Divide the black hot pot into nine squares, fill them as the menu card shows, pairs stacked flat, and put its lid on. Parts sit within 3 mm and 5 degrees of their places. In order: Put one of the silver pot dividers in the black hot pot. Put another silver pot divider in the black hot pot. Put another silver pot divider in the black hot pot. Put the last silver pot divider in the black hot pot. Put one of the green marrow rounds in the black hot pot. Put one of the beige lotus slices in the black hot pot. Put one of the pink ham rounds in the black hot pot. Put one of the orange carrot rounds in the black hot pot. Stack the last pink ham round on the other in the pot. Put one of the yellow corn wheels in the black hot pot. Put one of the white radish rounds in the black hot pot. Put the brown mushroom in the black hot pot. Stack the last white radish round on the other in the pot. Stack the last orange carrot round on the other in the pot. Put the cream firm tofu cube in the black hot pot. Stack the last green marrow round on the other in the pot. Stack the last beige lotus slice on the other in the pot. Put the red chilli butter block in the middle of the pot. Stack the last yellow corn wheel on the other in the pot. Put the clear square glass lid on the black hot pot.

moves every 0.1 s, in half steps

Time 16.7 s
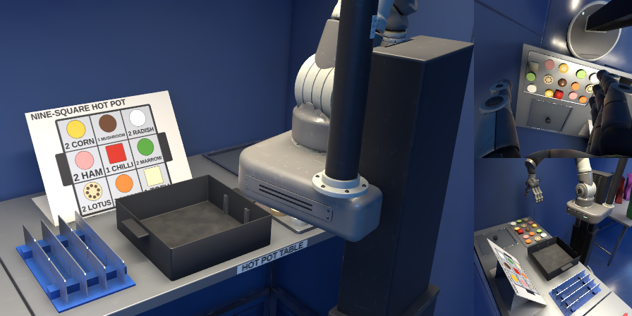C523 R601608606500600500434500425152t500408676i530590678m500590678r470590678e578480530

hold
B495500500
B483500500
B468500500
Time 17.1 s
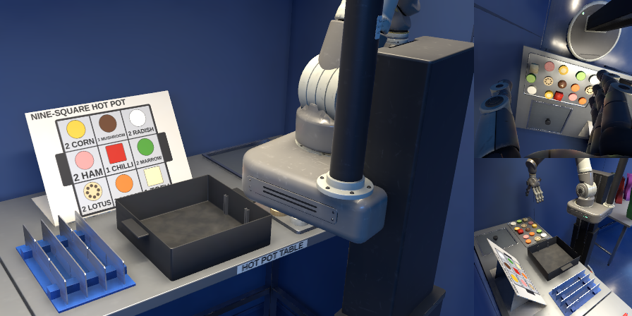C523 R604608604500600500434500425152t500408676i530590678m500590678r470590678e581480528

B456500500
B448500499
B447500499
B453500499
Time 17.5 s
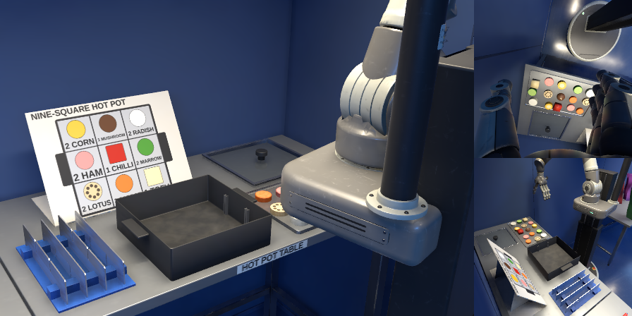C523 R622608588500600500434500425152t500408676i530590678m500590678r470590678e597480514

B463500500
B477500500
hold
hold
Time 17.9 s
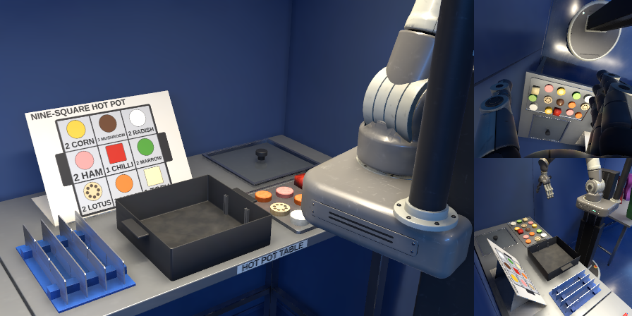C523 R628608583500600500434500425152t500408676i530590678m500590678r470590678e605480507

hold
hold
hold
hold
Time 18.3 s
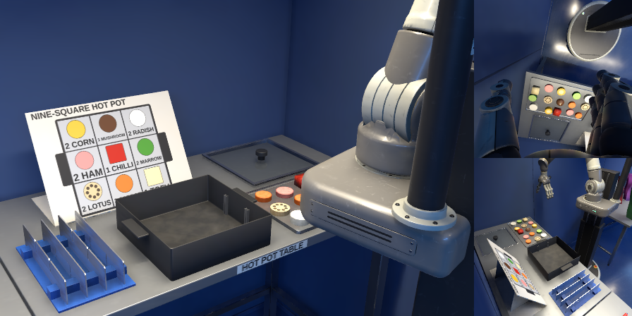C523 R628608583500600500434500425152t500408676i530590678m500590678r470590678e605480507

hold
R483504494t500506500i500494500m500494500r500494500
R463506487t500512500i500488500m500488500r500488500
R434508477500502500500i500489500m500489500r500489500
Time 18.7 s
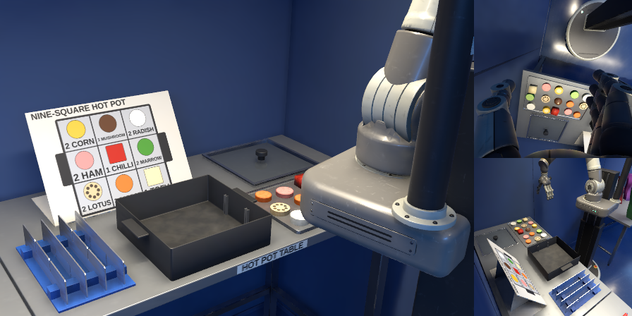C523 R622609581500600500434500425142t500416677i530581679m500581679r470581679e603479506

R413512468498504501500t500509499i500490499m500490499r500490499
R402514464t500508499i500490499m500490499r500490499
R398516466498502501500t500507500i500489500m500489500r500489500
R398516466499502503500t500507500i500488500m500488500r500488500
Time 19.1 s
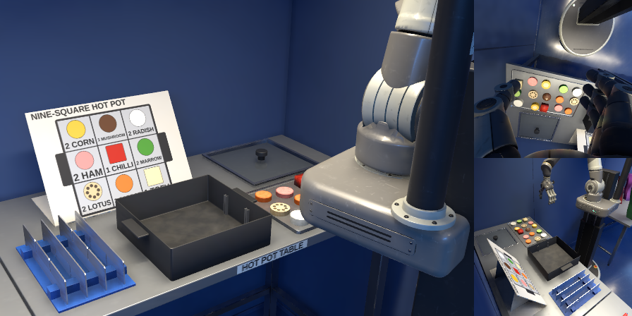C523 R600613574500600499432499427120t500425676i530569678m500569678r470569678e594476503

R398518466499504503500t500507500i500488500m500488500r500488500
R398518466t500507500i500488500m500488500r500488500
R400518465498502501500t500508499i500488500m500488500r500488500
R402518465497502504500t500509499i500488500m500488500r500488500
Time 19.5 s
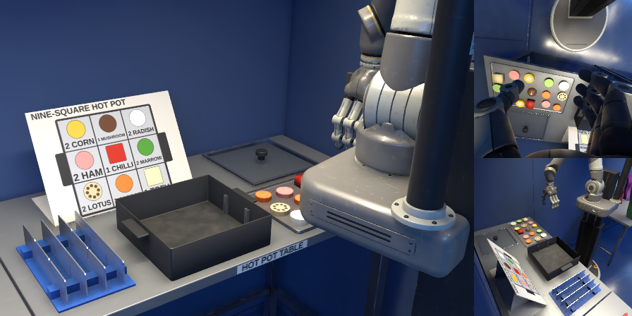C523 R578617566499600499430499428098t500433676i530554678m500554678r470554678e586474501

R403518467497502504500t500510500i500488500m500488500r500488500
R402520468499502503500t500510500i500488500m500488500r500488500
R401520471499504503500t500511500i500488500m500488500r500488500
R398520475t500511500i500488500m500488500r500488500
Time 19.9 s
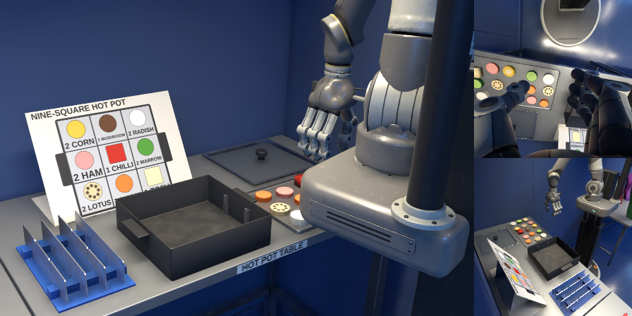C523 R556621559498600498428497430072t500444676i530540678m500540678r470540678e581474503

R397518475499502503500t500510500i500488500m500488500r500488500
R397516468499502503500t500512500i500488500m500488500r500488500e484510532
R400516460497502504500t500512500i500488500m500488500r500488500e480510530
R404516455497502504500t500512500i500489500m500489500r500489500e471510526
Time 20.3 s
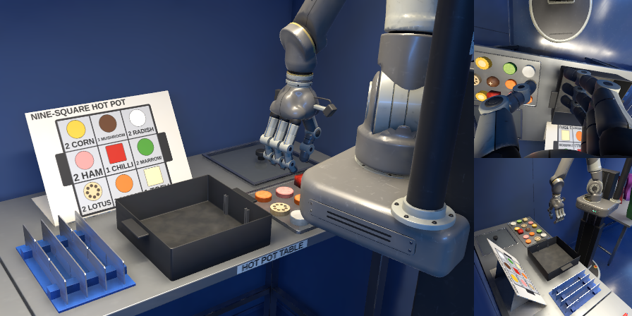C523 R534625552497600497427496431046t500457676i530526678m500526678r470526678e576476510

R406516454499504503500t500512500i500495500m500495500r500495500e465510524
R405518457t500512500i500496500m500496500r500496500
R402520461499502503500t500512500
R402518464497502504500t500513500
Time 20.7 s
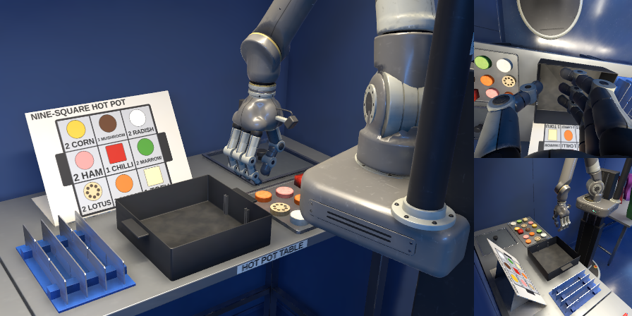C523 R512629543496600497426495433028t500470676i530521678m500521678r470521678e566479516

R403516463497504504500t500504499i500497499m500497499r500497499
R403518463t500503500i500499500m500499500r500499500
R402520464499502503500t500503499i500498500m500498500r500498500
R402520464499502503500t500509497i500496499m500496499r500496499
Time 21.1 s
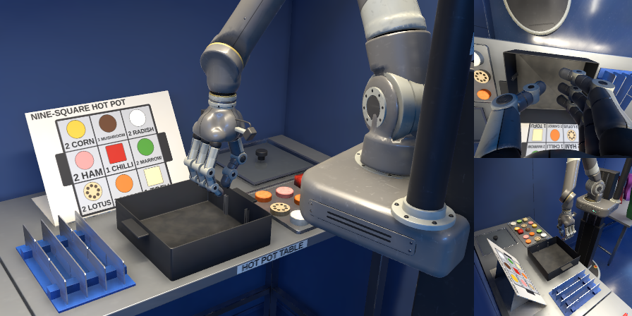C523 R490633534495600496424494435021t500475676i530519678m500519678r470519678e553484522

R402520464499504503500t500501500i500500499m500500499r500500499
R403518463t500501501i500502500m500502500r500502500
R403516463499502503500i500503501
R404516464499502503500
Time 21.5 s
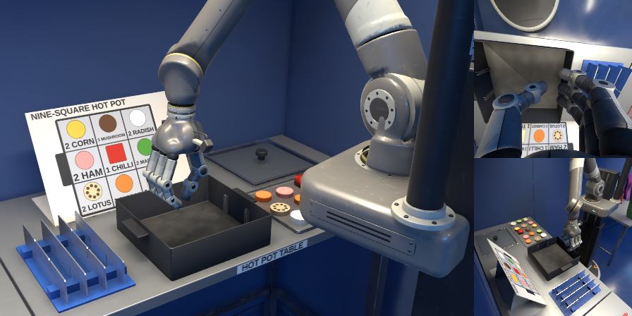C523 R469637526495600495423493437019t500477676i530520678m500520678r470520678e537491525

R402516465499504503500
R402516465
R402516464499502503500
R402514461500502504500
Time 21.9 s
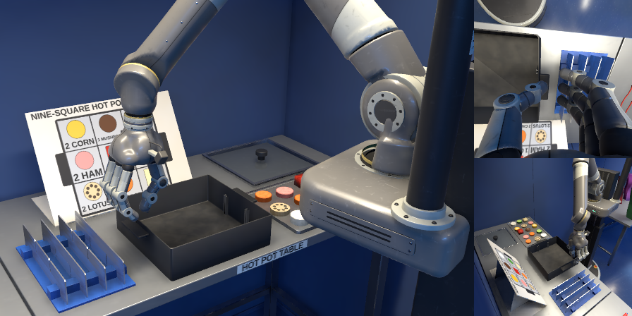C523 R447641518494600494421491439019t500477676i530520678m500520678r470520678e522500524

R403516463500504504500
R406520463
R413526468499502503500
R444534481
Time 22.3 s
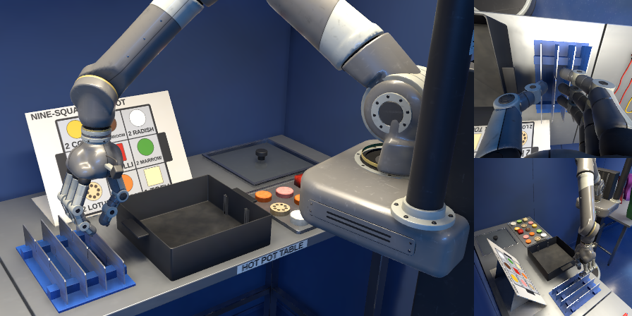C523 R427646511493600494420490440019t500478676i530520678m500520678r470520678e508511520

R475538493501502502500
R494524501
hold
hold
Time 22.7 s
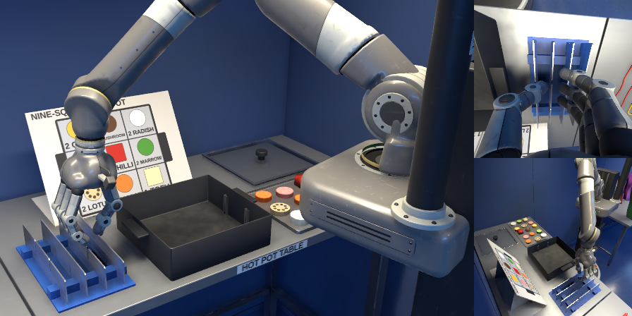C523 R425651511492600494420490441019t500478676i530520678m500520678r470520678e504516520

hold
hold
hold
R491506512
R479514528499500503500
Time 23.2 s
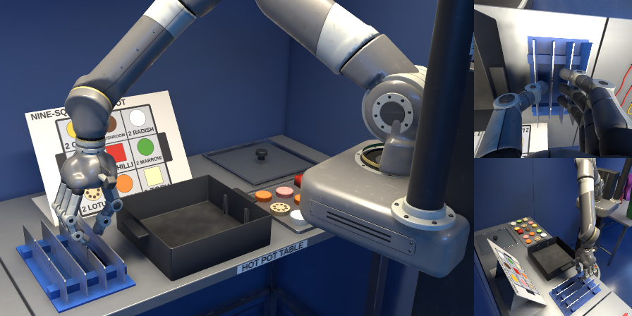C523 R425651512492600494420490441019t500478676i530520678m500520678r470520678e504516520

R468526541
R462534547
R470536533
R483532519500500500500
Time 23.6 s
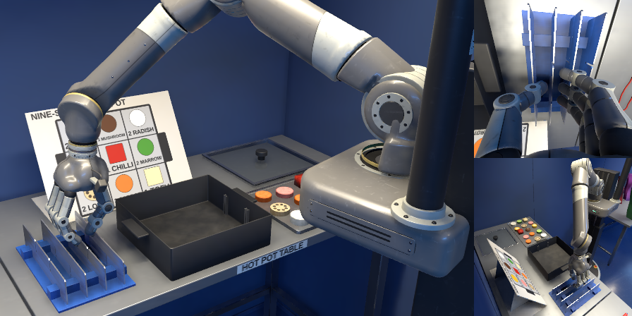C523 R418658520491599494420489441019t500478676i530520678m500520678r470520678e500526524

R492528507
R497524504
R498514501
R500504500
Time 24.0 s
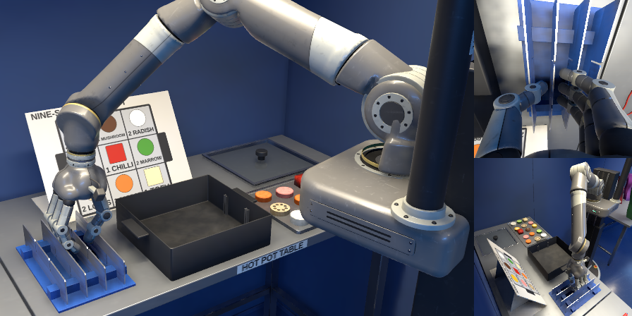C523 R417663522491599494420489441019t500478676i530520678m500520678r470520678e498530525

hold
hold
Rt500505500i500496500m500497500r500497500
Ri500495500m500496500r500496500
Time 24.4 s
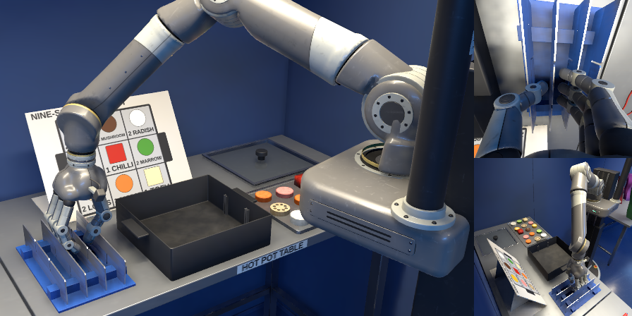C523 R417663522491599494420489441017t500479676i530519678m500519678r470519678e498530525

Rt500505500i500495500m500496500r500496500
Rt500505500i500495500m500496500r500496500
Rt500505500i500495500m500496500r500496500
Rt500505500i500495500m500496500r500496500
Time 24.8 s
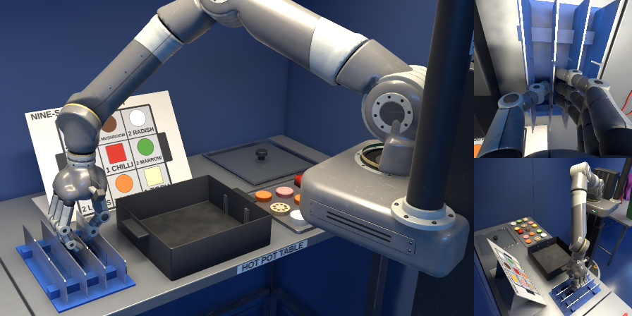C523 R417663522491599494420489441006t500485676i530513678m500514678r470514678e498530525

Rt500505500i500494500m500496500r500496500
Rt500505500i500494500m500496500r500496500
Rt500501500i500499500m500495500r500495500
Rm500495500r500495500
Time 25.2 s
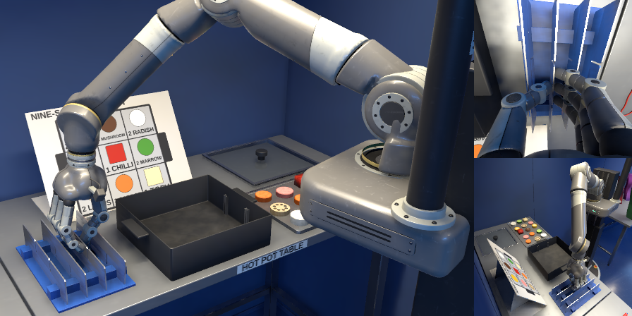C523 R417663522491599494420489441000t500487677i530510679m500510678r470510678e498530525

Rt500506497i500495498m500499499r500499499
Rt500514494i500491497m500496498r500496498
Rt500522489i500488495m500493496r500493496
R500496500t500522489i500488495m500491496r500491496
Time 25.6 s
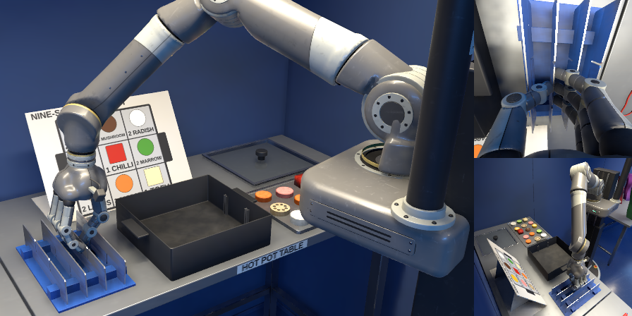C523 R417663522491599494420489441000t500489676i530509679m500510678r470510678e498530525

R498480501i500487495r500490496
R497462502500502500500m500491496
R498446501500510500500
R500436500500520500500
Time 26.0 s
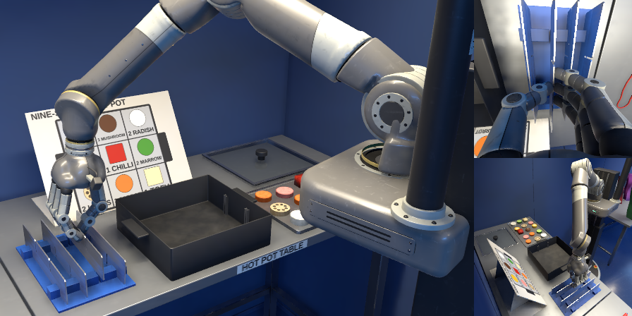C523 R416656522491599494418489444000t500489676i530508679m500510678r470510678e500526524

R504430500500530500500
R508430502500534500500
R514438508500536500500e525454488
R521450513500538500500
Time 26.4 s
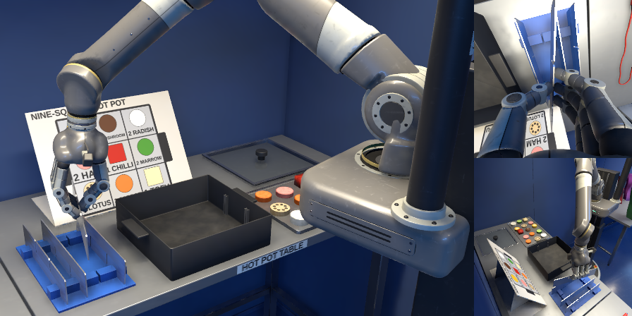C523 R418641523489599497405489469000t500489676i530508679m500510678r470510678e505515520

R531464522499538498500
R539474529499536498500
R548488537500536500500
R556498542500536500500
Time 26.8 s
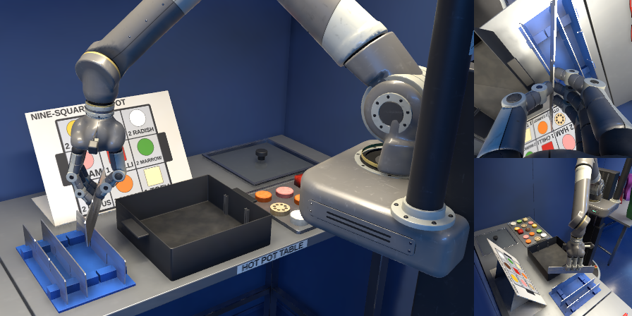C523 R428637530489599500401489497000t500489676i530508679m500510678r470510678e511507519

R560500542499536498500
R562500541499536498500
R562502541500536500500
R560502542502536499500
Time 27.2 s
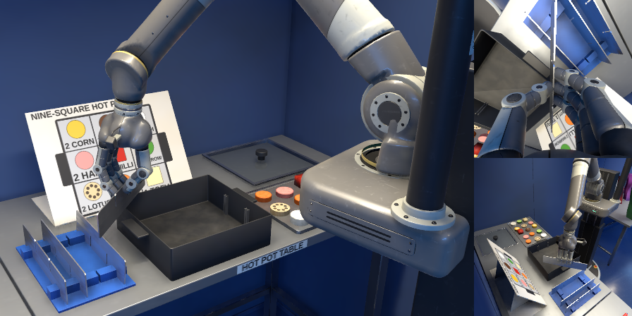C523 R441637539489599503404489525000t500489676i530508679m500510678r470510678e517501519

R560498542501536497500
R560498542499536498500
R560500542500536500500
R560502542500536500500
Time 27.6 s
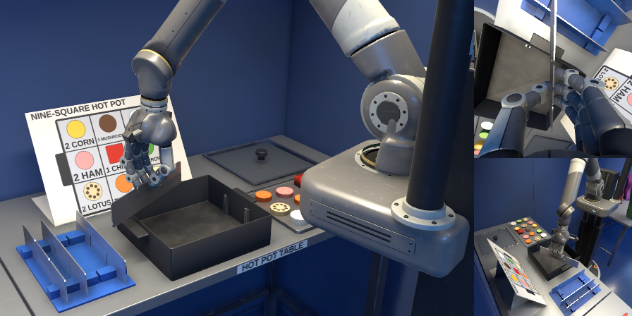C523 R453638547491599505413489548000t500489676i530508679m500510678r470510678e522497519

R559502540500536500500
R561502539499538498500
R560500542501536497500
R558498541502534499500
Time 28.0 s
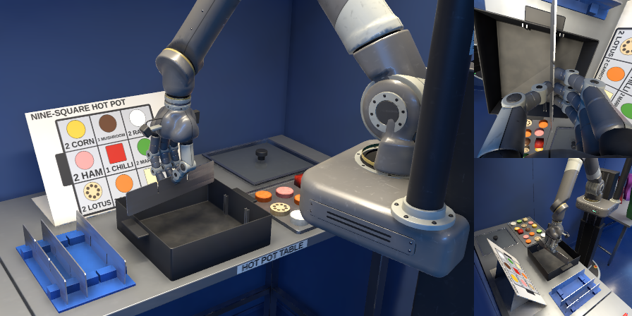C523 R468638557493599508432490572000t500489676i530508679m500510678r470510678e526494519

R544500530500528500500
R530500520500518500500
R515498510500508500500
hold
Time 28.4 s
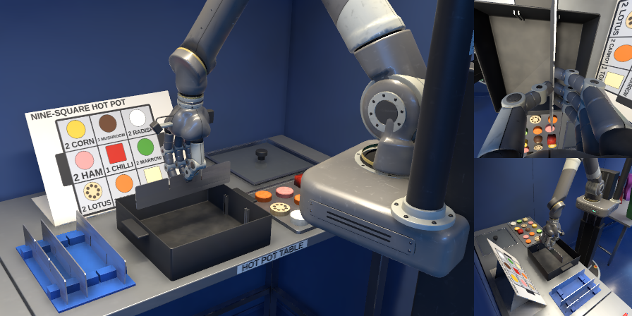C523 R473639561494599508441490580000t500489676i530508679m500510678r470510678e529493520

hold
hold
hold
R497502506504502495500
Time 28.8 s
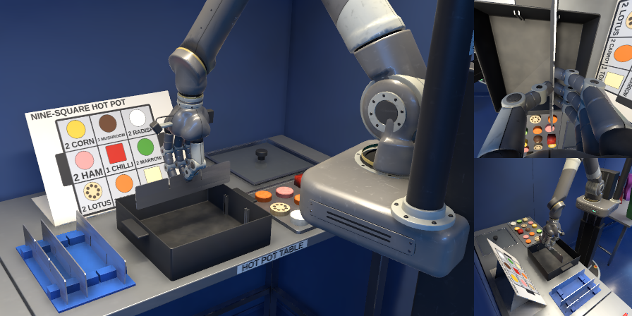C523 R473639561494599509441490580000t500489676i530508679m500510678r470510678e529493520

R492506514508504493500
R489510513508504493500
R492512509506504494500t500520490i500487494r500489495
R493512504
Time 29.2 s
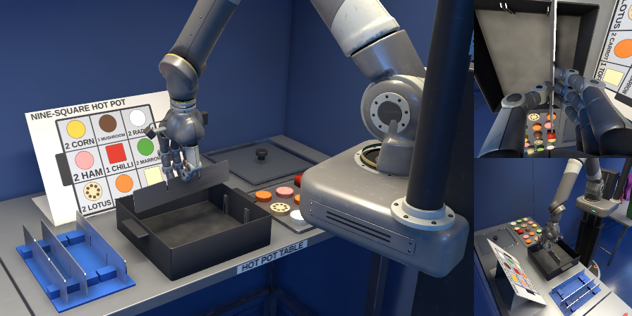C523 R471641564499599513443489581000t500489676i530508679m500509678r470510678e523496517

R492512498
R489510492
R488506491
R493506495497500506500
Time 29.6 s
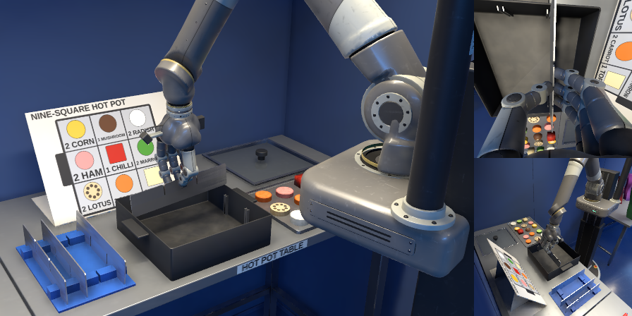C523 R470644563499599513443488581000t500489676i530508679m500509678r470510678e520498517

R499510498494498510500
R500514500495498507500
R500512500496500505500
R499508498497500504500
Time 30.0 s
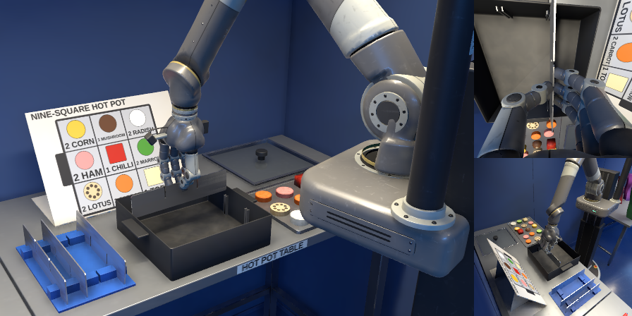C523 R470646564494599510443488581000t500489676i530508678m500509678r470510678e523498522

hold
hold
R497498495
hold
hold
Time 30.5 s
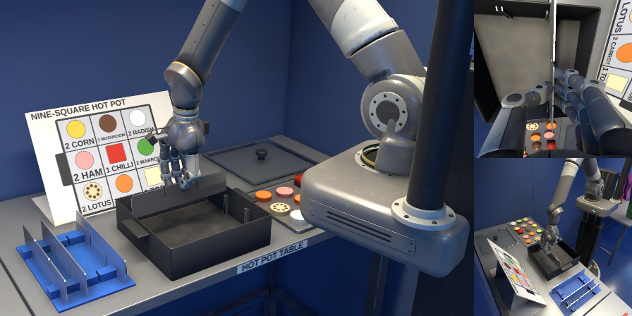C523 R470646564494599510443488581000t500489676i530508678m500509678r470510678e523499522

hold
R498510497
R499520498498502501500
R499528498
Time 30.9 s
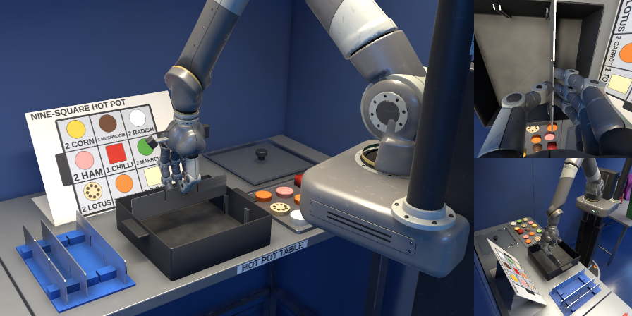C523 R470650564493599509444489582000t500489676i530508678m500509678r470510678e522500523

R498532497
R498538497
R497540499
R498542497
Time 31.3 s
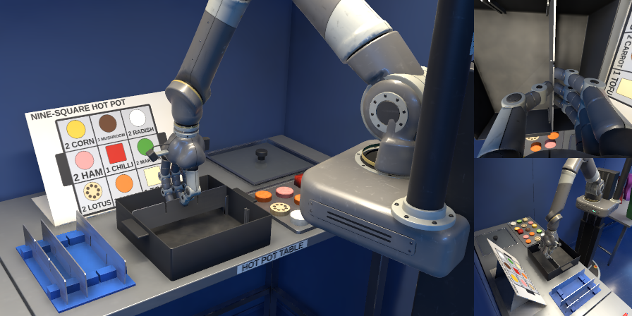C523 R470658564494599509444489582000t500489676i530508678m500509678r470510678e518505526

R498540497
R499530498
R497518499
R497508499
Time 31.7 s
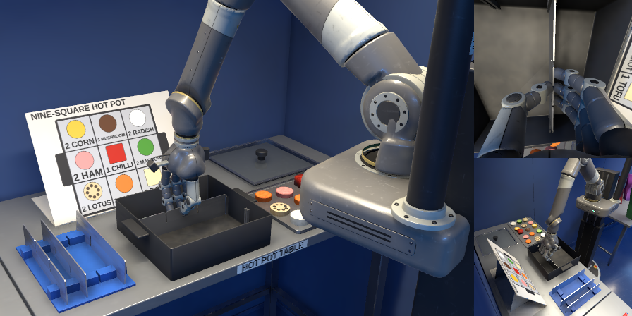C523 R471663563493599509444489582000t500489676i530508678m500509677r470510678e515509528

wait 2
R497506499t500510496i500494497m500496498r500494497
Rt500501500i500499500m500499500r500499500
Rt500498500i500501500m500502500r500501500
Rt500497500i500503500m500503500r500503500
Rt500497500i500504500m500504500r500504500
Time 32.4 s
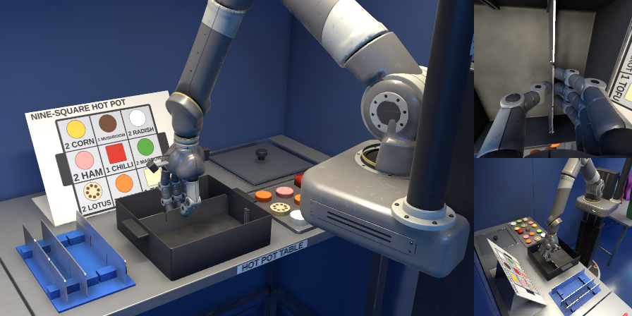C523 R470664563493599509444488582001t500486676i530509679m500511678r470512678e515510528

Rt500494499i500509500m500507500r500507500
Rt500493499m500505500r500505500
hold
Rt500498500
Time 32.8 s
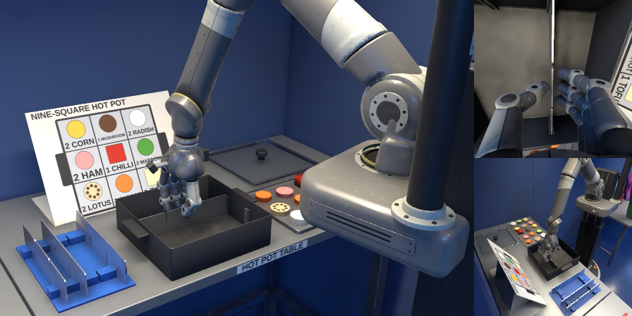C523 R470664563493599509444488582013t500480675i530517678m500517678r470517678e515510528

hold
hold
hold
R500480500
R500456500500498500500
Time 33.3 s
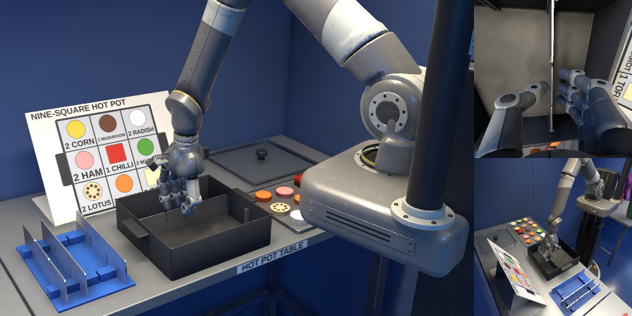C523 R470661563493599509444488582014t500480676i530518679m500517678r470518678e516509528

R498434501500486500500
R493426499500472500500
R483436491500466500500
R473454476499464498500
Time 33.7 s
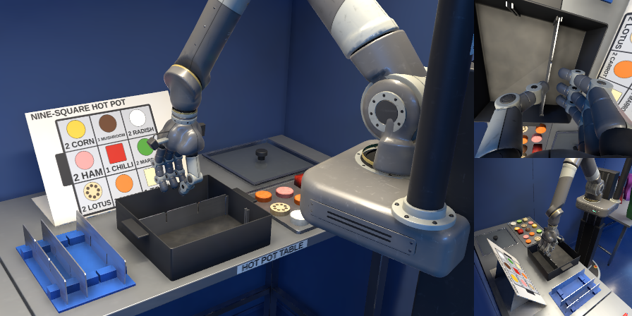C523 R468648563491599509431488571014t500480676i530518679m500517678r470518678e524500525

R456474458499464498500
R446490448500464500500e491504496
R442498441500464500500
R439500440500464500500
